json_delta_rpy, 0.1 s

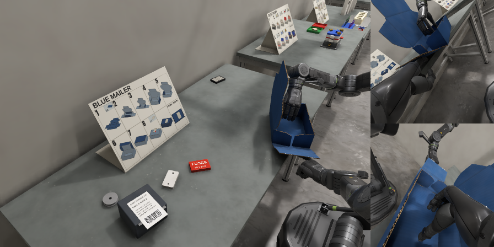R 400 -47 844, -4 13 -99, -30 95 13, 54, tips 15 -17 121, 21 52 125, 4 52 124, -12 52 120, -26 73 112. L 237 207 766, 24 -18 -95, -76 57 -30, 0, tips 32 -78 95, 31 -139 101, 5 -40 64, -9 -38 59, -22 -38 55. Base. Camera 198 1049 1550, 48 -64 -60, -79 -61 1

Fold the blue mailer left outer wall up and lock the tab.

{"right": {"position": {"x": 2.3, "y": -3.8, "z": -6.9}, "rotation": {"roll": -0.7, "pitch": -0.2, "yaw": 0.1}}, "left": {"index": {"index_x": -3.8, "index_y": -2.9, "index_z": -2.2}}}
